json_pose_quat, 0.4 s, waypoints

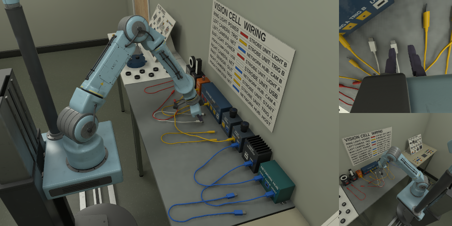R 596 117 52, 38 -11 -92, -26 -96 0, 25. Base. Camera 164 -847 863, 22 76 -61, 96 -29 -1
{"arm": {"position": [0.596, 0.117, 0.052], "rotation": [0.028, 0.971, -0.130, 0.200], "gripper": 0.025}, "base": [0.000, 0.000, 0.000]}

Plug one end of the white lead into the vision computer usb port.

{"arm": {"position": [0.590, 0.135, 0.039], "rotation": [0.028, 0.971, -0.129, 0.200]}}
